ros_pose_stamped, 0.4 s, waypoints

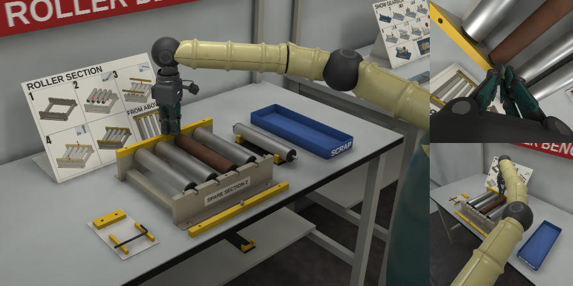R 810 350 118, 0 0 -100, -71 71 0, 8. Camera -442 853 783, 78 -41 -47, -46 -89 -1
pose: {position: {x: 0.8096, y: 0.3504, z: 0.1181}, orientation: {x: -0.382, y: 0.924, z: 0.000, w: 0.001}}
gripper: {position: 0.0076}

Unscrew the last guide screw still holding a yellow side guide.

pose: {position: {x: 0.8096, y: 0.3526, z: 0.1168}, orientation: {x: -0.382, y: 0.924, z: 0.000, w: 0.002}}
gripper: {position: 0.0178}
